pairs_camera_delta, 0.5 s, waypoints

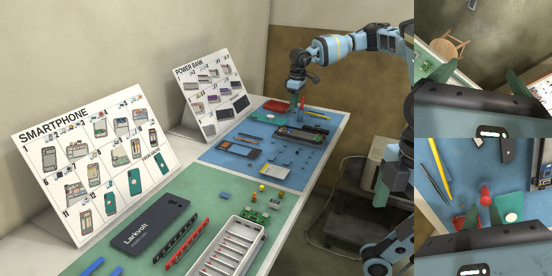R 371 -138 1417, -1 89 46, -53 39 -75, 24. L 318 140 544, 0 89 46, 8 46 -88, 110. Base. Camera 1418, 0 -89 -46

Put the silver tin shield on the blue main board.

R: position x=+25 y=-10 z=+64 rotation rx=+0.5 ry=+0.4 rz=+0.2 | L: position x=+0 y=+0 z=+0 | base forward=+0 left=+0 turn_left=+0.0
